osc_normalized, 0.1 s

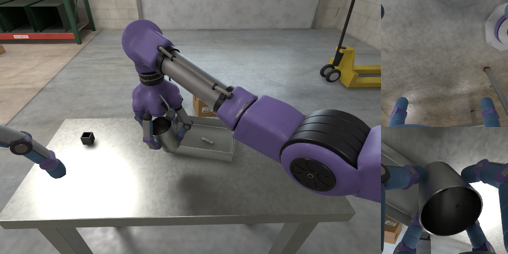R 736 -426 146, -5 -8 -100, 98 19 -6, 64, tips 0 -47 178, 45 0 178, 0 36 178, -38 0 178. L 735 -21 330, 0 0 -100, -46 -89 0, 195, tips 0 110 179, 110 0 179, 0 -110 179, -110 0 179. Camera 412 -44 576, 40 -66 -64, -85 -52 0

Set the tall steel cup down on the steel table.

[0.026, 0.136, -0.019, 0.066, -0.039, -0.057, 0.50, 0.000, 0.000, 0.000, 0.000, 0.000, 0.000, 0.000, 0.000, 0.000, 0.000, 0.000, 0.000, 0.000, 0.000, 0.000, 0.000, 0.000, 0.000, -1.00, 0.000, 0.000, 0.000, 0.000, 0.000, 0.000, 0.000, 0.000, 0.000, 0.000, 0.000, 0.000]
